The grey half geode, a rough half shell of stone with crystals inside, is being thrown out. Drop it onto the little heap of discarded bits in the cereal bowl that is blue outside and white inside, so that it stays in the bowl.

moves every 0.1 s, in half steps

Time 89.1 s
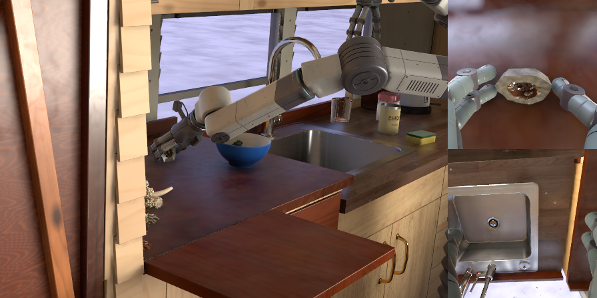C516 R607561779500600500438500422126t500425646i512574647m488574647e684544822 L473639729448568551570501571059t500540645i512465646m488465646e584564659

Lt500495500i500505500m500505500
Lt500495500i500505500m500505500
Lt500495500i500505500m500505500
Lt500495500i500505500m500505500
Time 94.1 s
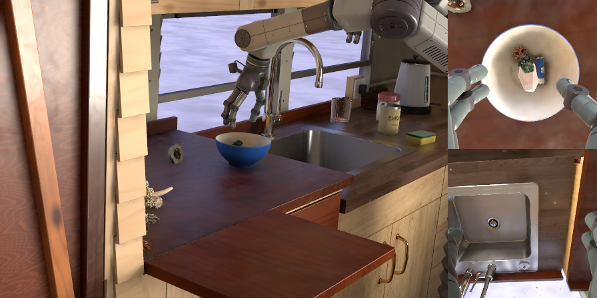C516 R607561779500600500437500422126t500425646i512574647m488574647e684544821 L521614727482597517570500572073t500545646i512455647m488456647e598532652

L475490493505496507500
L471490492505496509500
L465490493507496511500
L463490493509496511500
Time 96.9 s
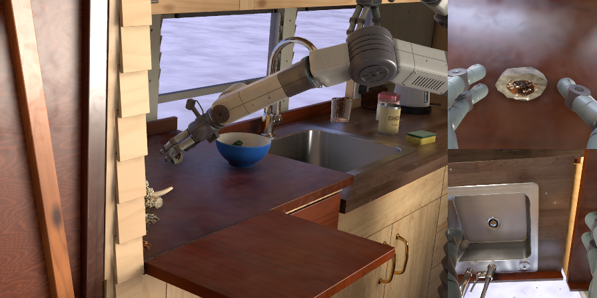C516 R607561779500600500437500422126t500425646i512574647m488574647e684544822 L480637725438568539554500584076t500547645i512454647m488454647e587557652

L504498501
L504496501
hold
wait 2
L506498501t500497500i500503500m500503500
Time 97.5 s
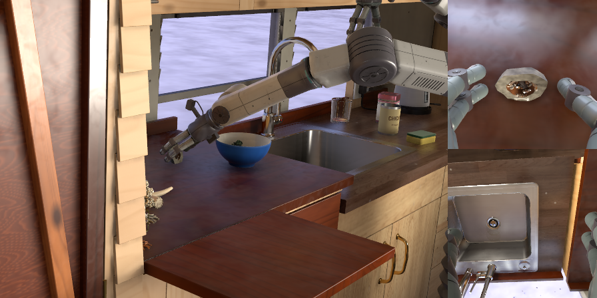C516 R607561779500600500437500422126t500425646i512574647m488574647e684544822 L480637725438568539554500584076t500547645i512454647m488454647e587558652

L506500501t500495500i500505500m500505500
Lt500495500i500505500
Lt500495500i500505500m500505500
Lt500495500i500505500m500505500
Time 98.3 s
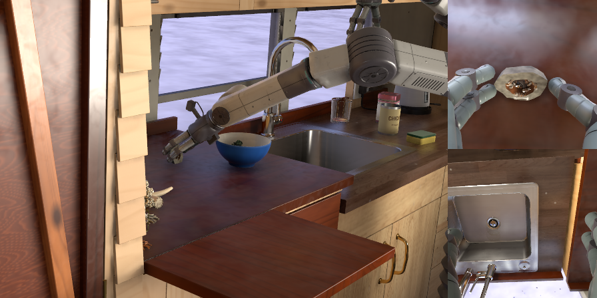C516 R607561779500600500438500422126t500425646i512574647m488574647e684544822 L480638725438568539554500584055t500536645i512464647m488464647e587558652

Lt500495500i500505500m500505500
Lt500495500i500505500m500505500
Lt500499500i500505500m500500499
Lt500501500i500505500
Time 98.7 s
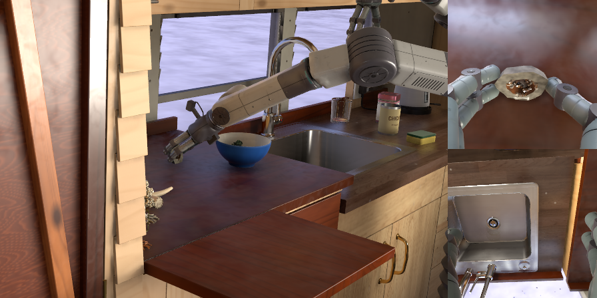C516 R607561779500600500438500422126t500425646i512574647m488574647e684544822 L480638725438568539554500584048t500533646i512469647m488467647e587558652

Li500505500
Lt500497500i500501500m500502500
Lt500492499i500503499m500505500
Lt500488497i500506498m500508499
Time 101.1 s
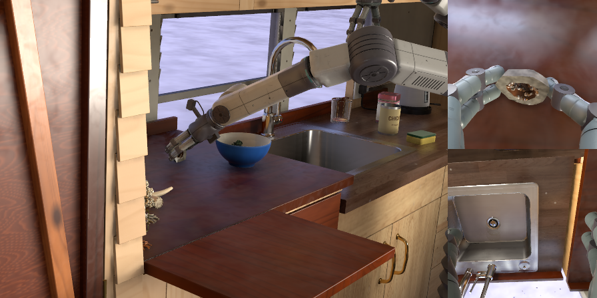C516 R607561779500600500438500422126t500425646i512574647m488574647e684544822 L480637724439569539554500584041t500529645i512474646m488469646e588557652

L506470499497500495500
L510468499497500495500
L516460500495500493500
L518456500493500489500
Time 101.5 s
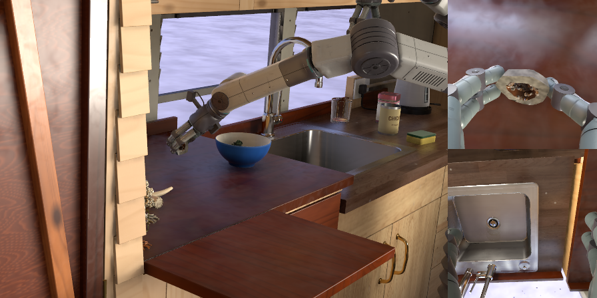C516 R607561779500600500438500422126t500425646i512574647m488574647e684544822 L481632724441572537554500584041t500529645i512474646m488469646e589552652

L522452501491500489500
L528450500491500489500
L534450503492500487500
L540452503492500487500
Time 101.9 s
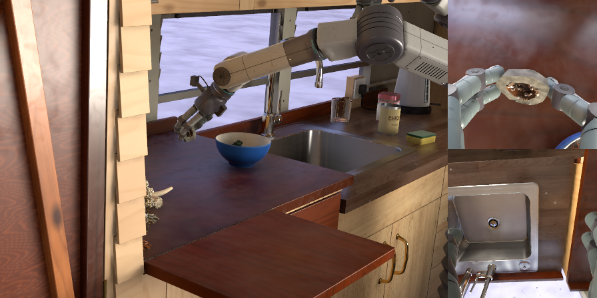C516 R607561779500600500437500422126t500425646i512574647m488574647e684544822 L485623724447578533554501584040t500529645i512474646m488469646e591545653

L542454506492500487500
L542456506492498487500
L546462506492500487500
L548470506492500487500
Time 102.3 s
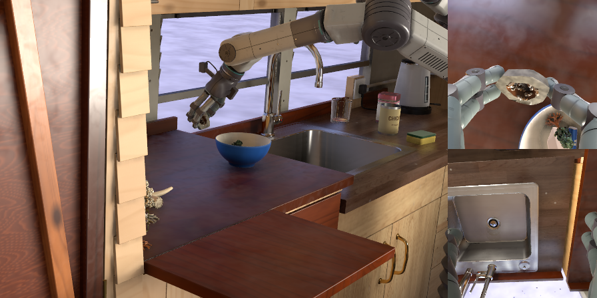C516 R607561779500600500437500422126t500425646i512574647m488574647e684544822 L494615725455585528553500585040t500529645i512474646m488469646e594537654

L548476505492500487500
L550480505492500487500
L554482505492500487500
L558488506492500487500
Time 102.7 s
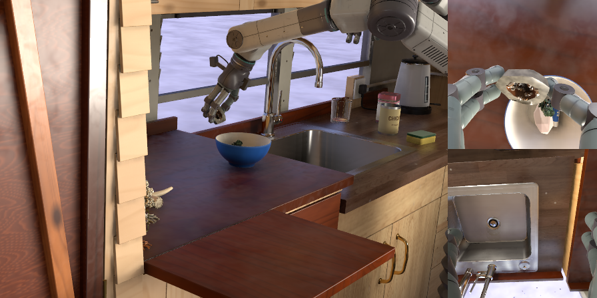C516 R607561779500600500437500422126t500425646i512574647m488574647e684544822 L504611726463590523554500584040t500529645i512474646m488469646e597532654

L558492506492500487500
L554498505491500489500
L550504505491500489500e498504500
L544508504493500489500
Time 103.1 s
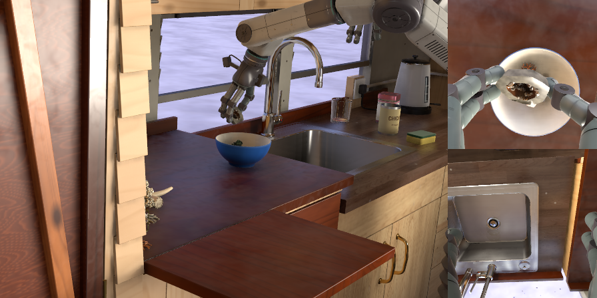C516 R607561779500600500437500422126t500425646i512574647m488574647e684544822 L516611727472594517554501584040t500529645i512474646m488469646e599529654

L536512503495500489500
L530510504497500494500t500491499i500507499m500510498
L526510504497500494500
L520506501497500495500
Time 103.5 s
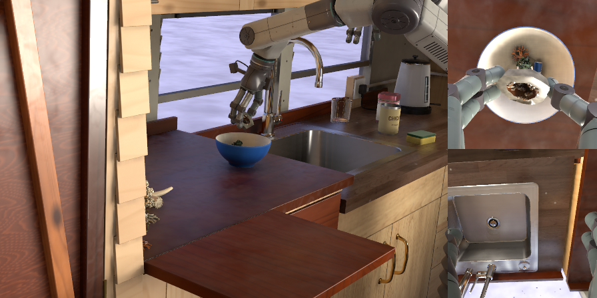C516 R607561779500600500438500422126t500425646i512574647m488574647e684544821 L522614728478596514553500585041t500529645i512474646m488469646e599529654

L516504500
L510502499498502498500
hold
L502496500500500500500
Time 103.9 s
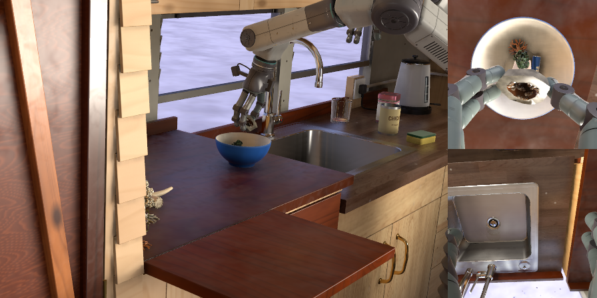C516 R607561779500600500437500422126t500425646i512574647m488574647e684544821 L524616728480597513554500584041t500529646i512474646m488469646e599529655

L504494501
hold
L504496501
L504500501
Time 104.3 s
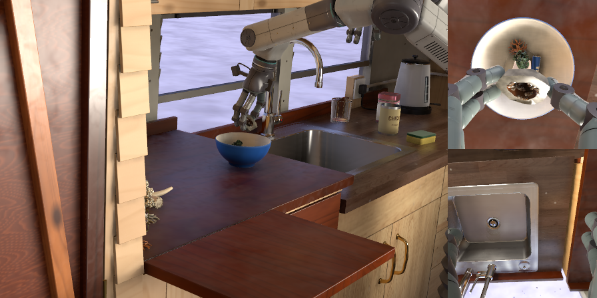C516 R607561779500600500438500422126t500425646i512574647m488574647e684544821 L524616728479597513554500584041t500529646i512474646m488469646e599529655

L504506501
L506514501
L506520501
L506524501
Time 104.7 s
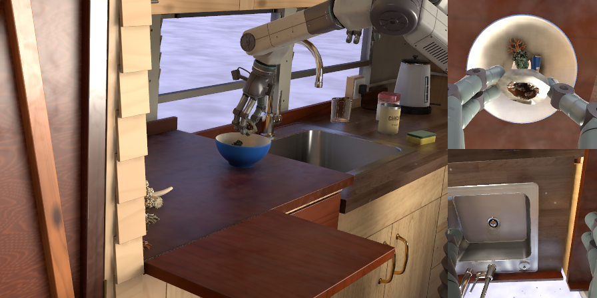C516 R607561779500600500437500422126t500425646i512574647m488574647e684544821 L524619728479597513554500584041t500529646i512474646m488469646e598530655

L506522501
L506514501
L506506501
hold
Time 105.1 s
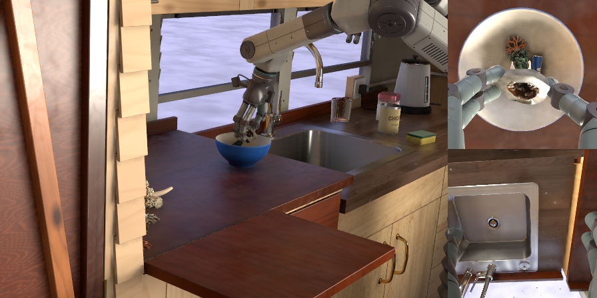C516 R607561779500600500438500422126t500425646i512574647m488574647e684544821 L525623728479597513554500584041t500529646i512474646m488469646e598531655

L504498501
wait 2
Lt500493498i500505499m500508498
Lt500498500i500502500m500503500
Lt500501500i500499500m500499500
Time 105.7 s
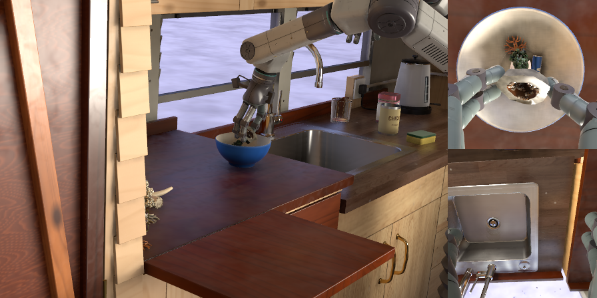C516 R607561779500600500437500422126t500425646i512574647m488574647e684544821 L525624728479597513554500584041t500530646i512474646m488469646e597531656

Lt500501500m500498500
Lt500502500i500498500m500498500
Lt500502500i500497500m500497500
Lt500506500i500492500m500494500
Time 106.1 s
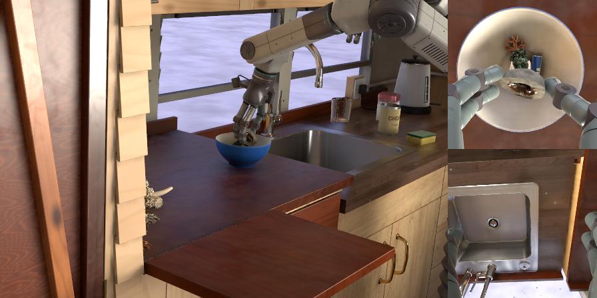C516 R607561779500600500437500422126t500425646i512574647m488574647e684544821 L525624728479597513554500584046t500532646i512472646m488467646e597531656

Lt500511500i500487500m500489500
Lt500515500i500483500m500485500
Li500486500
Lm500494500
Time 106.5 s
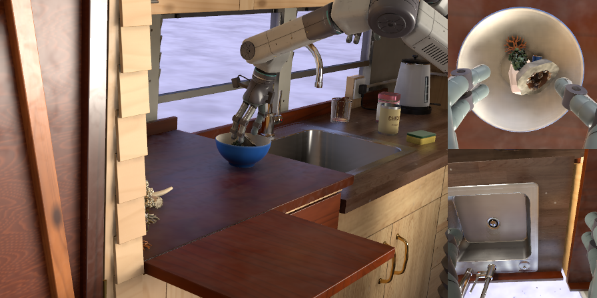C516 R607561779500600500437500422126t500425646i512574647m488574647e684544821 L525624728479597513554500584074t500545646i512456647m488454647e597531656

Lm500499500
hold
hold
Lt500501500
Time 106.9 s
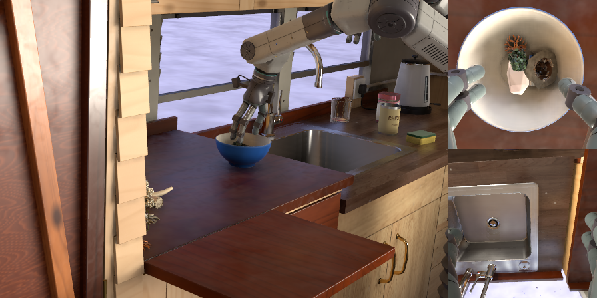C516 R607561779500600500438500422126t500425646i512574647m488574647e684544821 L525624728479597513554500584078t500548646i512453646m488452647e597531656

hold
hold
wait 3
L504488499t500506500i500494500m500495500
L509480495t500511500i500488500m500489500
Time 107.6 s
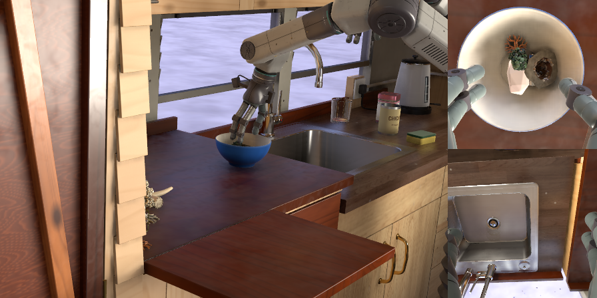C516 R607561779500600500438500422126t500425646i512574647m488574647e684544821 L525623728479597513554500584081t500549646i512452647m488452647e598531655

L517466490t500515500i500484500m500484500
L526454485t500518499i500482500m500485500
L531444480t500515500i500484500m500486500
L536438475i500489500m500490500
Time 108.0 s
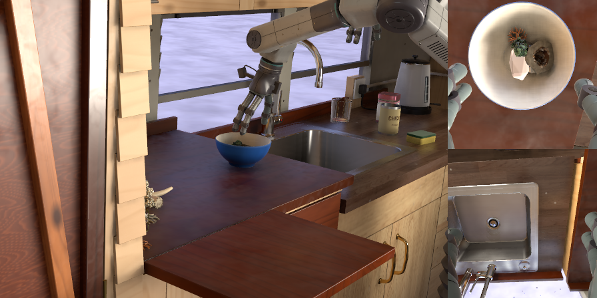C516 R607561779500600500438500422126t500425646i512574647m488574647e684544821 L529615725479597513554500584119t500569646i512431647m488434647e602527650

L542440471m500492500
L546444470t500504500
L551448469t500502500
L553450467
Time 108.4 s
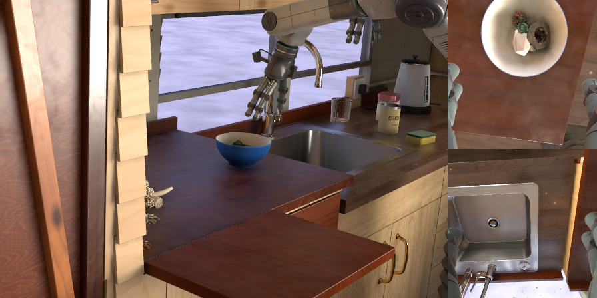C516 R607561779500600500437500422126t500425646i512574647m488574647e684544821 L538603719479597514554500584126t500575646i512426647m488426647e610523640

L548458470
L540466475
L529474482e520492485
L518484488
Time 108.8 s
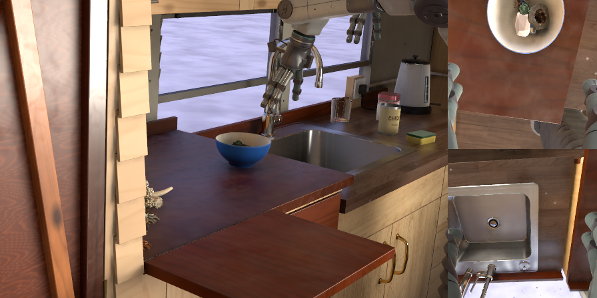C516 R607561779500600500437500422126t500425646i512574647m488574647e684544821 L546597713479597514554500584126t500575646i512426647m488426647e617522633

L511492495
hold
hold
hold
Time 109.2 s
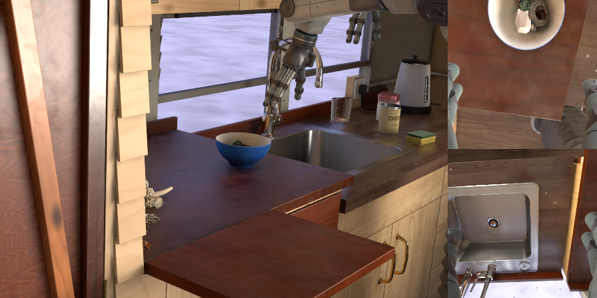C516 R607561779500600500437500422126t500425646i512574647m488574647e684544821 L547596712479597513554500584126t500575646i512426647m488426647e618522632

hold
hold
hold
L504496501
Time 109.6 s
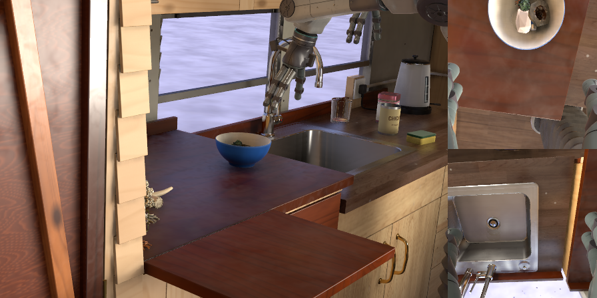C516 R607561779500600500438500422126t500425646i512574647m488574647e684544821 L547596712479597513554500584126t500575646i512426647m488426647e618521632

hold
hold
hold
hold
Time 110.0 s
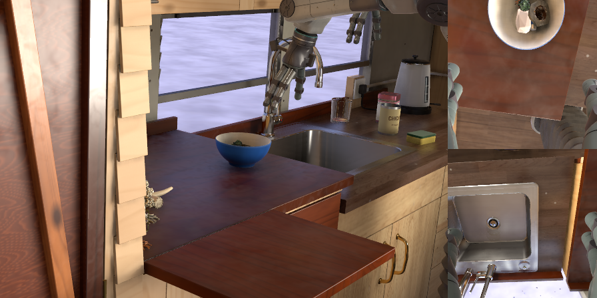C516 R607561779500600500438500422126t500425646i512574647m488574647e684544821 L547596712479597513554500584126t500575646i512426647m488426647e618521632

done
